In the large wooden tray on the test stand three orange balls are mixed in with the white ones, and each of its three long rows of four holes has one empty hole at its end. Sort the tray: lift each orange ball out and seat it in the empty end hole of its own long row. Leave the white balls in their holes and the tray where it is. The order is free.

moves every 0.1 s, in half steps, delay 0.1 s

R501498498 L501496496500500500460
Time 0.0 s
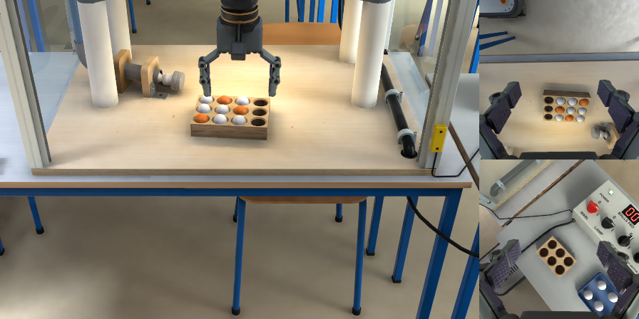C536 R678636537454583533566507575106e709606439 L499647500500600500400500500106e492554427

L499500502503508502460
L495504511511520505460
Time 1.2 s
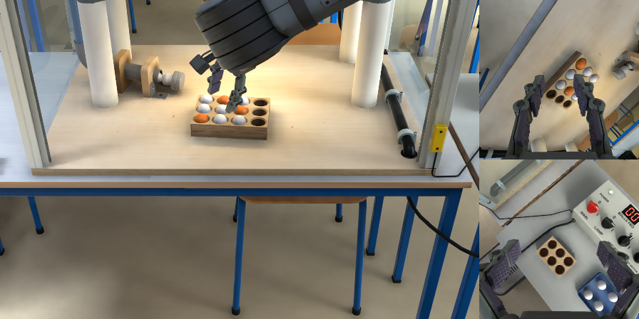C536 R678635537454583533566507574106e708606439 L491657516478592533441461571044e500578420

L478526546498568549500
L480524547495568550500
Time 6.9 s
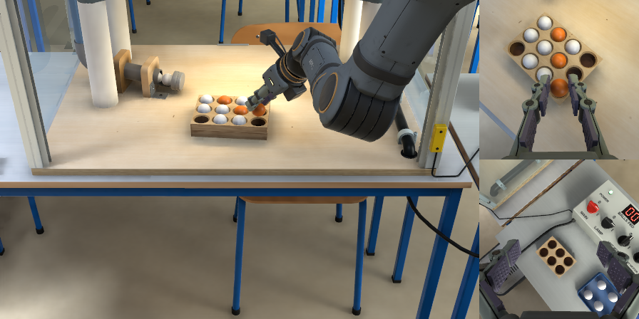C536 R678635537454583533566507575106e709606439 L510673539459576550577500564027e539612431

L501530498
L501540498
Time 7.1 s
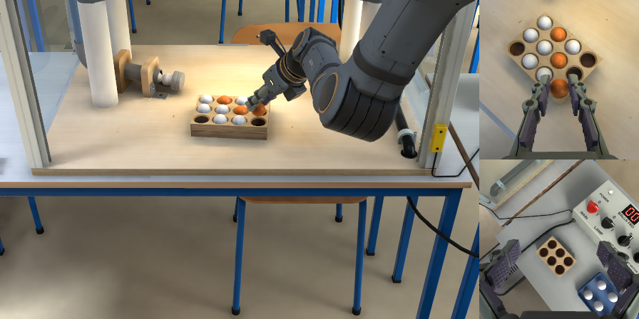C536 R678635537454583533566507575106e709606439 L510673539459576550577500564027e539612432

L501534498
L499526497
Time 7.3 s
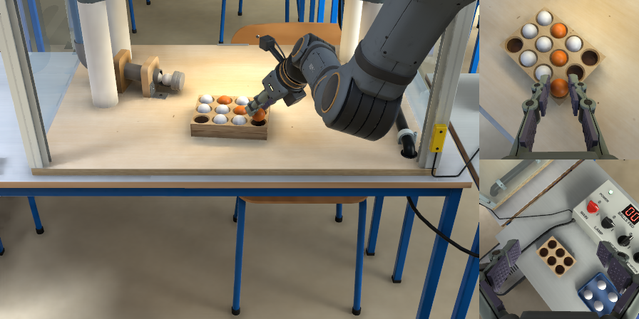C536 R678635537454583533566507574106e709606439 L510677539459576550577500564027e541612433

L499516497500500500517
L499508497
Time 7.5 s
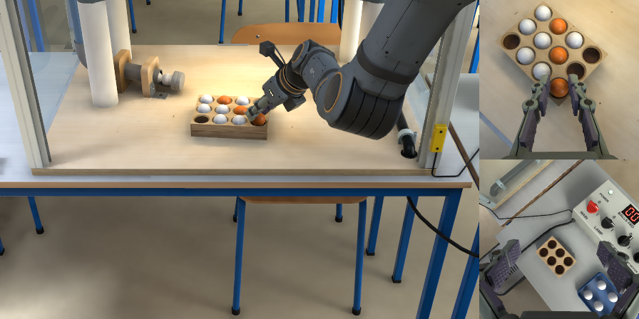C536 R678636537454583533566507574106e709606439 L510680539459576550577500564027e542612433

L501502498
hold
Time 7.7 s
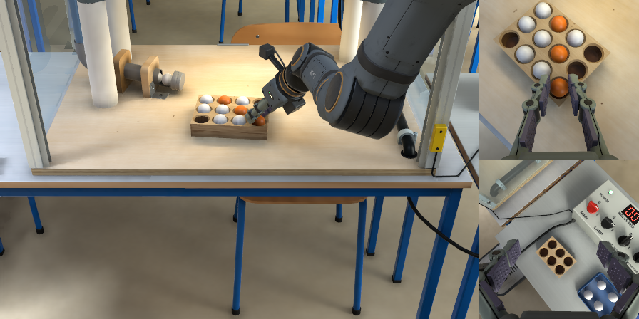C536 R678635537454583533566507575106e709606439 L510681539459576550577500564028e542612434

hold
hold
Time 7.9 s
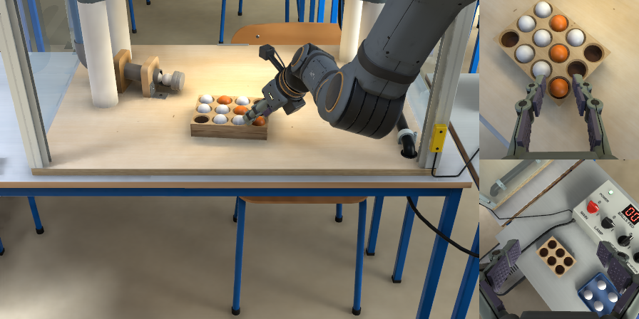C536 R678635537454583533566507575106e709606439 L510681539459576550577500564044e542612434

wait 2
L497474501
L493452507
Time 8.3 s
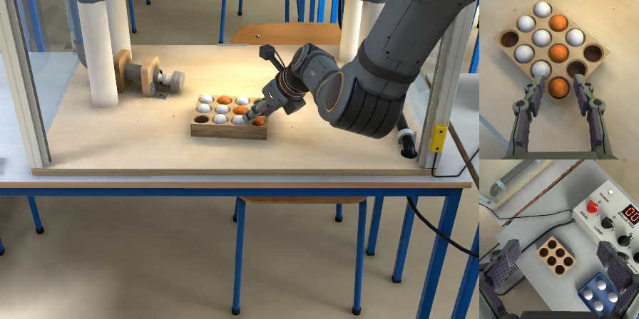C536 R678636537454583533566507575106e709606439 L510681539459576550577500564044e542612434

L472446530503500502500
L454464553
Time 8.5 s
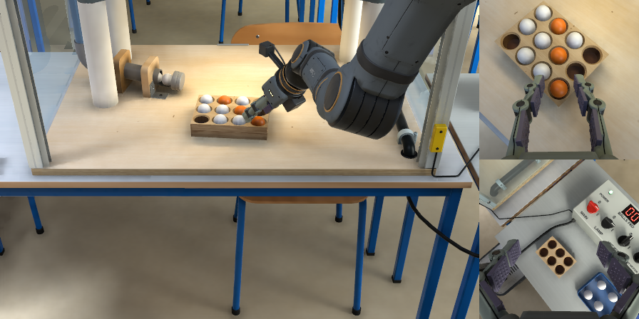C536 R678636537454583533566507575106e709606439 L509678540459576550577500564044e541612433

L448488561504500505500
L455502554
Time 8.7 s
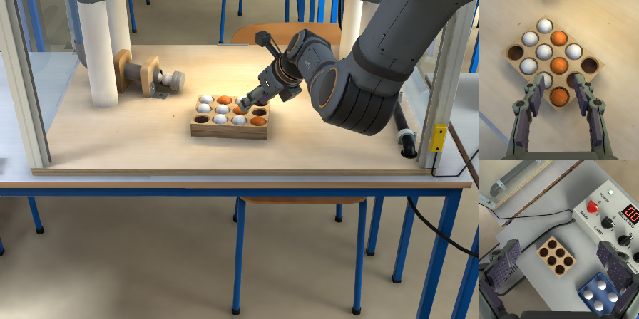C536 R678635537454583533566507575106e709606439 L506674543458575551577500564044e539611436

L474504531
hold
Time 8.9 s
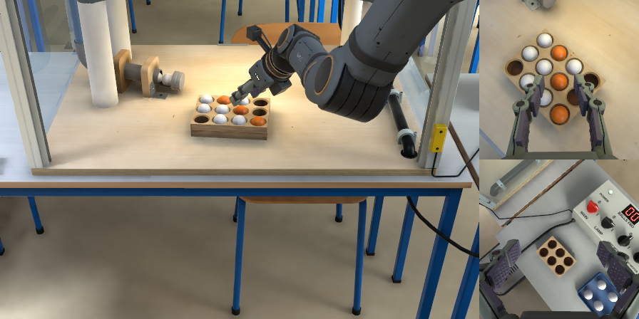C536 R678636537454583533566507574106e709606439 L502675549457575551577500564044e539609442

hold
hold
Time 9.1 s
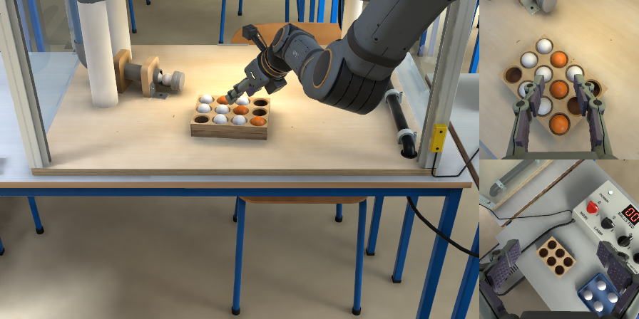C536 R678636537454583533566507574106e709606439 L500675551457575551577500564044e539609444

L499498497
L500502500
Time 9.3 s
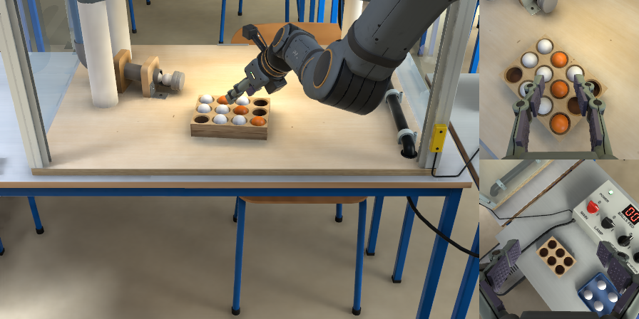C536 R678635537454583533566507575106e709606439 L500675550457574551577500564044e539609444

L500514500
L501524498
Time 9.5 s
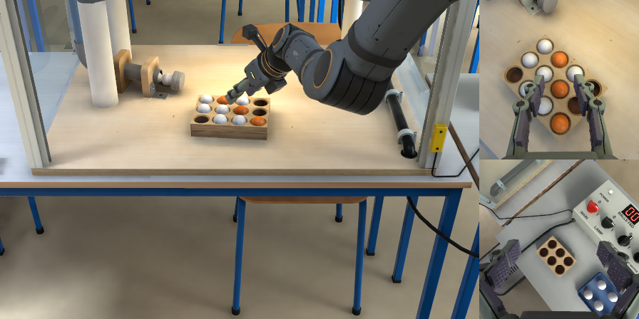C536 R678635537454583533566507575106e709606439 L500675550457574551577500564044e539609444

L499530497
L499526497
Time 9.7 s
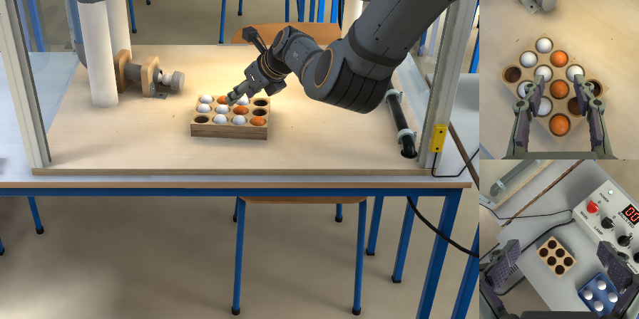C536 R678636537454583533566507574106e709606439 L500677551457574551577500564044e539609445

L499522497
L501514498
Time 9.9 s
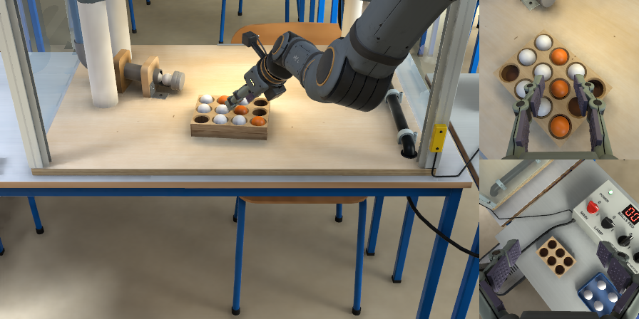C536 R678635537454583533566507575106e709606439 L500680550457574551577500564044e540609446

L501508498
hold
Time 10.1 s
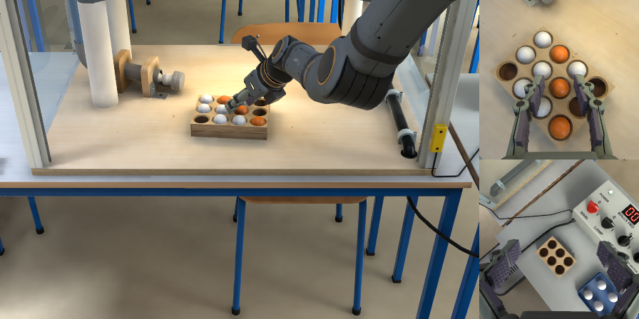C536 R678635537454583533566507575106e709606439 L500681550457574551577500564044e540609447

hold
L499498497501500498479
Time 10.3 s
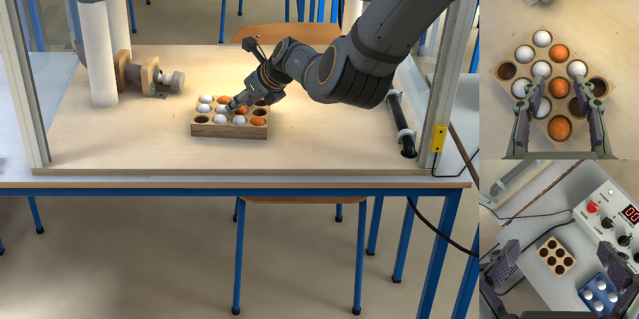C536 R678636537454583533566507575106e709606439 L500682551457574551577500564044e541608447

hold
hold
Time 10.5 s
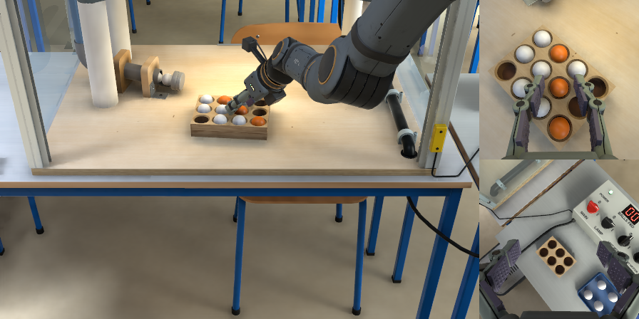C536 R678636537454583533566507575106e709606439 L500682551457574551577500564044e541608447

hold
hold
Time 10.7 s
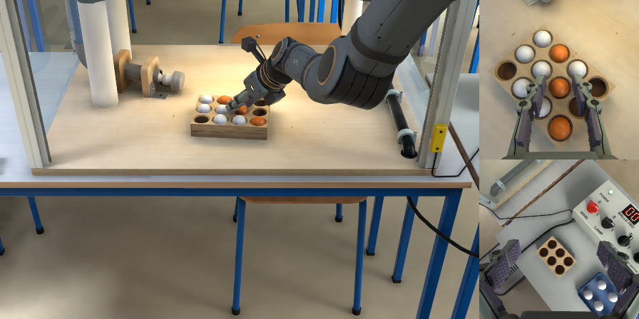C536 R678635537454583533566507575106e709606439 L500682550457574551577500564035e540608447

hold
L501498498
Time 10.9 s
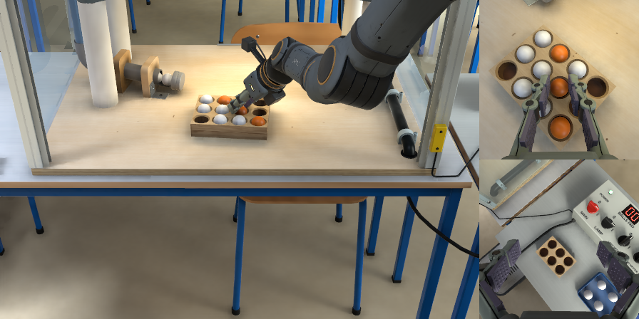C536 R678635537454583533566507575106e709606439 L500682550457574551577500564028e540608447

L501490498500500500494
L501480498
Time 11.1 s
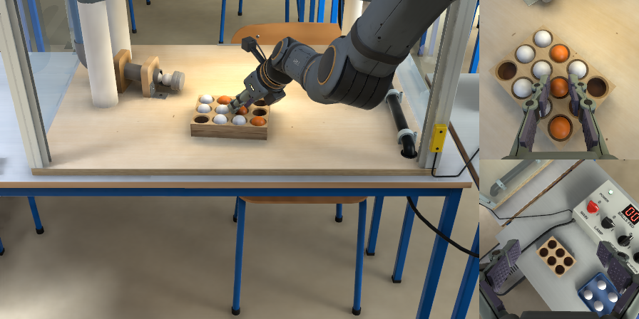C536 R678636537454583533566507575106e709606439 L500682550457574551577500564027e540608447

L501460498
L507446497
